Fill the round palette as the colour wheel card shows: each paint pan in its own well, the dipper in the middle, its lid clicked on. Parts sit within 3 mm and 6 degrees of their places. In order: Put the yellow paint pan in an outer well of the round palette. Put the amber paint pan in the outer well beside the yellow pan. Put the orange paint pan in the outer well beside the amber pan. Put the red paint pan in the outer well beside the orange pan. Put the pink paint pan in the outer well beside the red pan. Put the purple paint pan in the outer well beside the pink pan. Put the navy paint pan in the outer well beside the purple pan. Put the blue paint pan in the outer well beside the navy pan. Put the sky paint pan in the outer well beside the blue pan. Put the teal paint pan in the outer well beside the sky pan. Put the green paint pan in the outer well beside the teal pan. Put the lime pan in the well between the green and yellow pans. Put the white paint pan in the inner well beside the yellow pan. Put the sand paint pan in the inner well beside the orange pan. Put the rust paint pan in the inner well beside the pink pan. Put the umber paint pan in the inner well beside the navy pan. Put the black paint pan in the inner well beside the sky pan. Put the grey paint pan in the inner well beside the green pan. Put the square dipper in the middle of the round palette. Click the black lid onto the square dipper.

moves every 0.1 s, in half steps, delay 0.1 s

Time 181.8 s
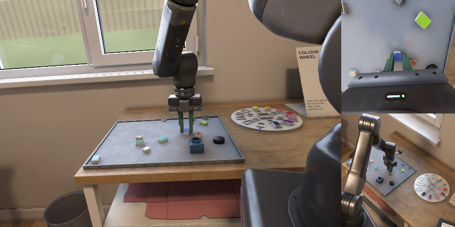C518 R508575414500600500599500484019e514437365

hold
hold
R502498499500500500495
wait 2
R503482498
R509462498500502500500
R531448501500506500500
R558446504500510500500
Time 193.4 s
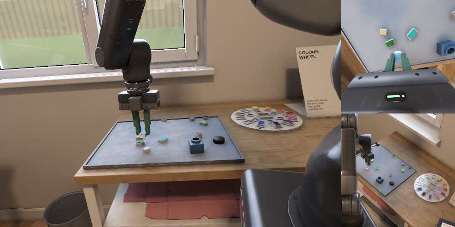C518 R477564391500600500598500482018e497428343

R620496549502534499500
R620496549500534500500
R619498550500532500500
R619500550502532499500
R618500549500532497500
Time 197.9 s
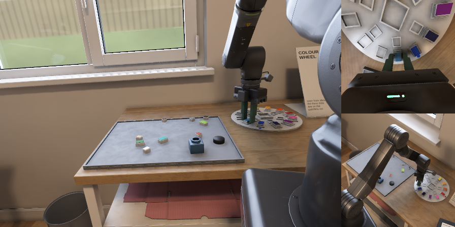C518 R569575429500600500548500412026e551441376

R477454490500498500500
R457454483
R428468472500496500500
R407484463500494500500
R394494460500494500500
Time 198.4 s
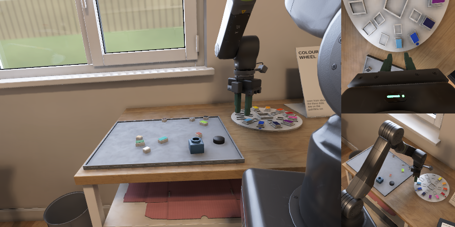C518 R559565425500600500549500413033e546434370

R390496461500494500500
R388498459500494500500
R390500458498494501500
R389500456500494503500
R387498458501494502500
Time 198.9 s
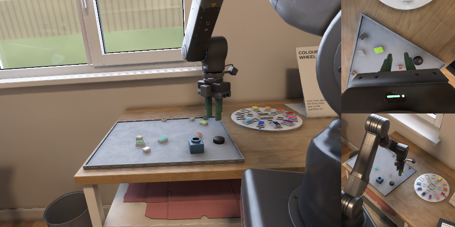C518 R530565415501600500554500416033e528430363

R387498458500494500500
R389502456498494501500
R394508460
R404514463501496502500
R425518471501496502500
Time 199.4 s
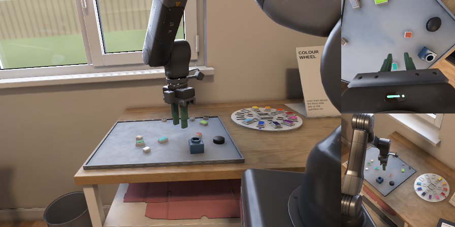C518 R500566405501600500558500419033e510430355

R449518479
R473516488498498501500
R491510494
R499504498
R502500499
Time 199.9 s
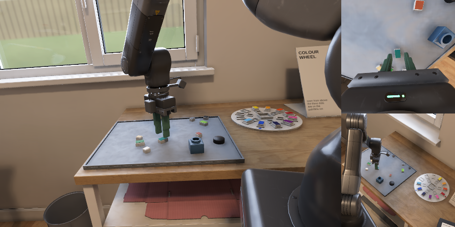C518 R488570400501600500560500420033e502433353

hold
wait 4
R503498498
hold
hold
hold
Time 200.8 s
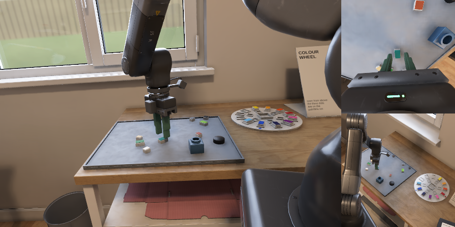C518 R488571400500600500560500420033e502433353

R500510500
R500520500
R502520499
R502514499
hold
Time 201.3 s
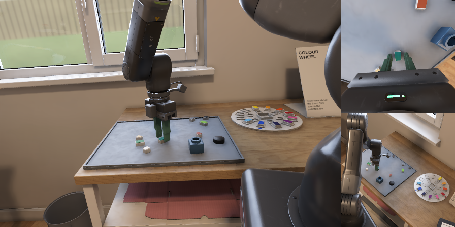C518 R488574400500600500560500420033e501435355

R502502499
hold
R503498498500502500481
hold
hold
hold
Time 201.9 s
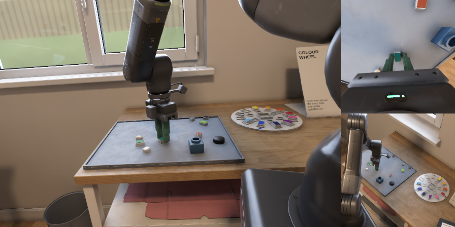C518 R488575400500600500559500420018e501436356

hold
hold
R500498497501500502495
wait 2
R500500500
hold
R502490499
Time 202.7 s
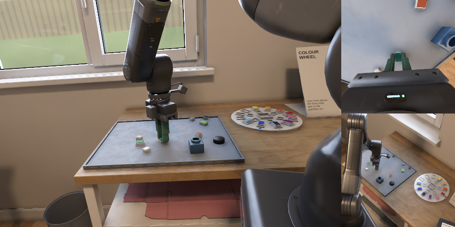C518 R488575400500600500560500420018e501436355

R503474500
R515456506500502500500
R534446515500508500500
R558452526500514500500
R582470541500520500500
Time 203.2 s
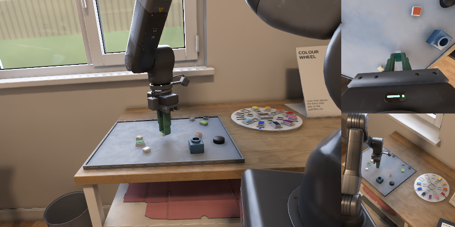C518 R491567402500600500558500418018e505431353

R597488552502524499500
R607496554500526497500
R610498555499526498500
R610498555500526500500
R610498555502526499500
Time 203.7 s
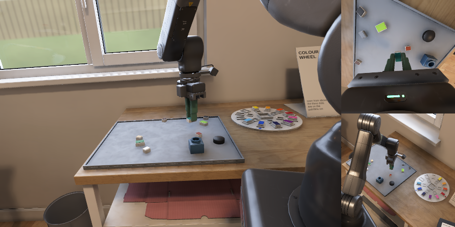C518 R516563415500600500539500408018e521430361

R612496555502526499500
R611498554502528499500
R610502555502528499500
R604510551500526500500
R600520549500524500500
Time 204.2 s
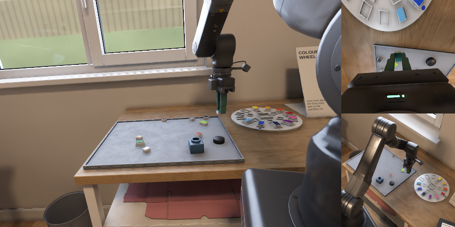C518 R546563430500600500515500401018e538434370

R587526542502520499500
R564530531502514499500
R539526518502510499500
R519522508
R504512502
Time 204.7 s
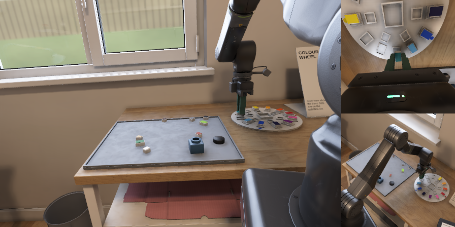C518 R566570440500600500498500400018e550444378

hold
hold
hold
R499504498
R499508498
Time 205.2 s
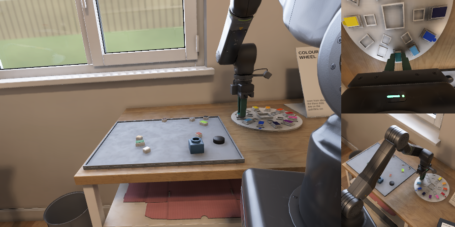C518 R566572440501600500498500400018e550445379

R499510498
R500510500
hold
hold
R500500497
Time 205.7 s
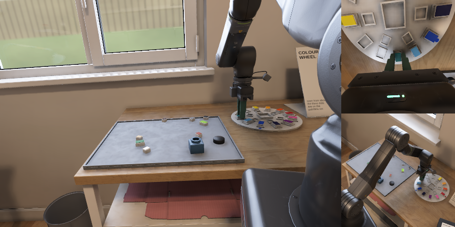C518 R566575441501600501498501400018e550447380

hold
R500500497500500500514
R500500497500500500508
hold
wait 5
R499484498
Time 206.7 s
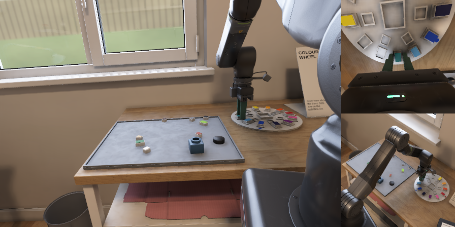C518 R566575440501600500498500400026e550447380

R494468495
R476454488500498500500
R457452480
R429466466500496500500
R406484456500494500500
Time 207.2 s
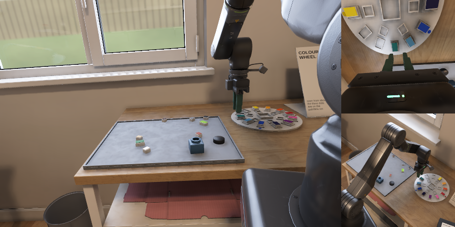C518 R559566437501600501499501400026e547441376

R390494448500492500500
R385498445500494500500
R381498443500494500500
R381498443498492501500
R382500441500492503500
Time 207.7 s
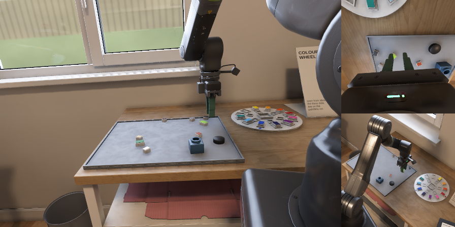C518 R529565424501600501505501400026e530434367

R384502440500494503500
R384500443500494500500
R384500443500492500500
R384500443500492500500
R384502443500494503500
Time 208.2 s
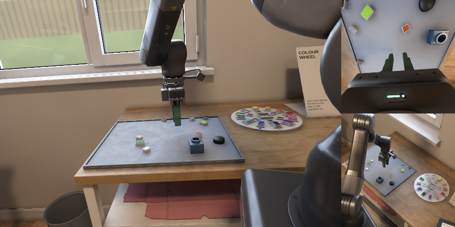C518 R497565409501600501512500401026e511431357

R389508446500494503500
R402514454498494501500
R426516466500496500500
R449516476
R475514487500498503500
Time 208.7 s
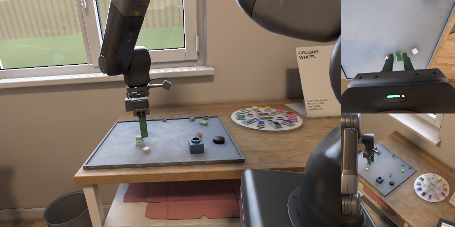C518 R472569398501600501517500401026e495434349

R491510494
hold
R500500497500500500500
hold
hold
R500510500
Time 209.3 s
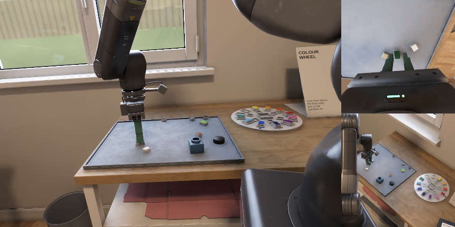C518 R470571397500600500517500401026e493436349

R500520503
R498520501
R500512500
R502506499
R502502499
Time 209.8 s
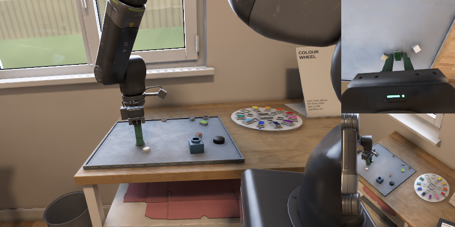C518 R469575397501600500517500401026e491439350

hold
R500498497500500500488
hold
hold
hold
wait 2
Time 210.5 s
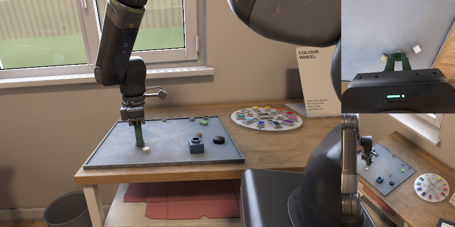C518 R469575397501600500517500401018e491439351

hold
R502500499500500500495
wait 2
R503482500
R507464502500502500500
R523450510500504500500
R540446520500508500500
R564460534500514500500
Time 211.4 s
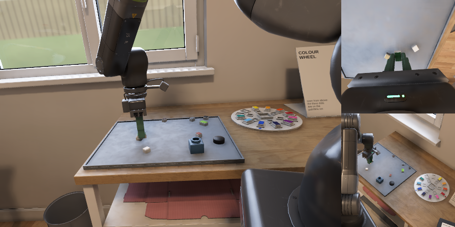C518 R474566399500600500514500401018e497433349

R584480547500518500500
R601492556500520500500
R609496560502522499500
R613498562502522499500
R614500561502522499500
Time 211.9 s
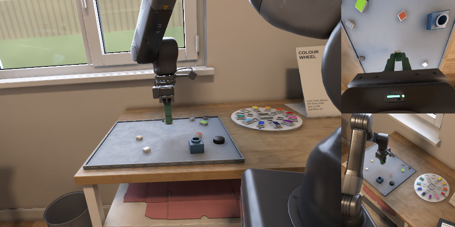C518 R497563412500600500497500400018e508431356

R613500559500524500500
R610498559500524500500
R609496560502522499500
R610496559502522499500
R610498559502522499500
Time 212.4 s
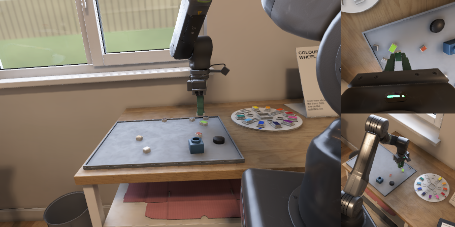C518 R526563429500600500477500403018e525435367

R609498558502524499500
R609500558502524499500
R609502560500522500500
R601514556500520500500
R590524549502518499500
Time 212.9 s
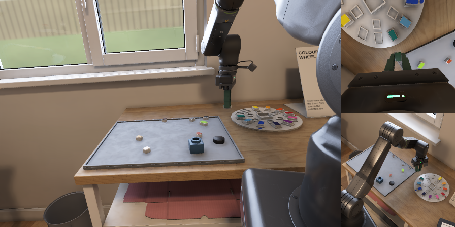C518 R555564445500600500457500410018e542442376

R568530536502514499500
R547530525502510499500
R524524512
R510516503
R502508499
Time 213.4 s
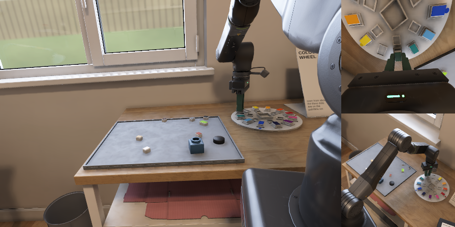C518 R569571452501600500448501414018e551452383

hold
hold
hold
R500502497
R500508497500502500500
R500512497
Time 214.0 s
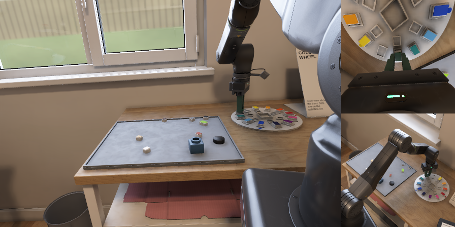C518 R569573452501600500448501414018e551453384

R502510499
hold
hold
R500500497500500500515
R499500498500500500508
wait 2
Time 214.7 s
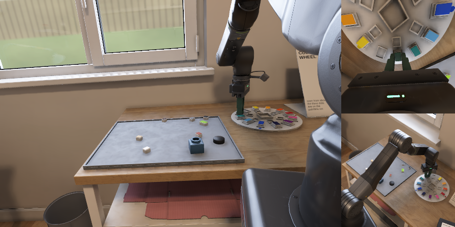C518 R569575452501600500448501415018e551455385

hold
hold
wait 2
R500480497501500502507
R495462494
R479446486500504500500
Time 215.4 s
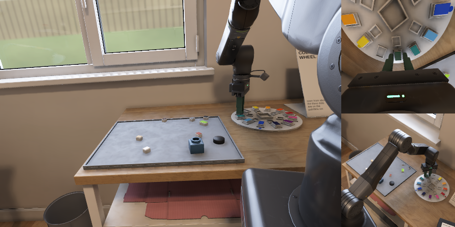C518 R569572452500600500448501415026e551454384

R459444476500510500500
R433458465500514500500
R412480454500518500500
R401496450500520500500
R400502445500520500500
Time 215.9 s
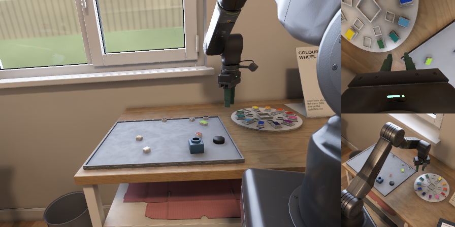C518 R553563444501600501438501421033e544443377

R402512447500520500500
R407518450500518500500
R427524460498514501500
R450526470498510501500
R475524484500506500500
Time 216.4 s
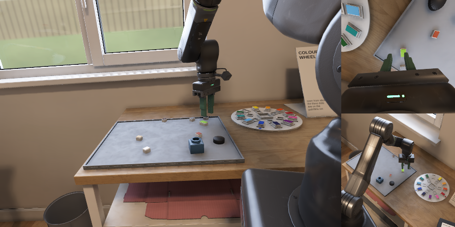C518 R529568432501600500427501432033e529439371

R491516492
R500506497
hold
R502498499
hold
R500500497
R500508497501502502500
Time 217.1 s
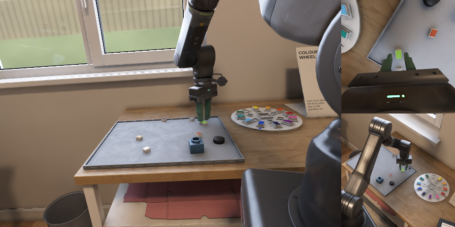C518 R527571431501600500426501433033e526440372

R500516497
R500518497
R500514497
R500506497
R500500497500500500500
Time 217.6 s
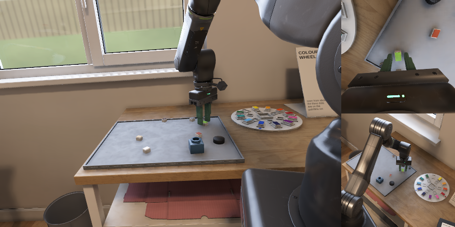C518 R527575431501600500425501434033e526443374

R500498497500500500481
hold
hold
R502498499
hold
hold
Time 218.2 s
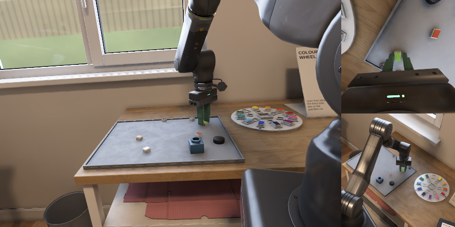C518 R527575431501600500425501434018e526443374

hold
R502498499500500500495
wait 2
R500498497
R500496497
R500482497
R504464499500496500500
R510448503500484500500
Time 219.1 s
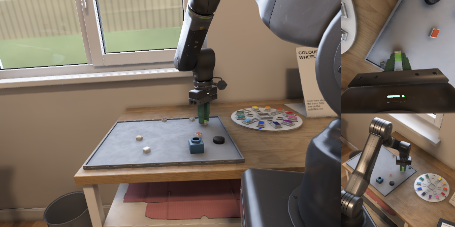C518 R527573431501600500425501434018e526442373

R519444508500470500500
R529458515500452500500
R539480521500438500500
R544494524500430500500
R547498525500428500500
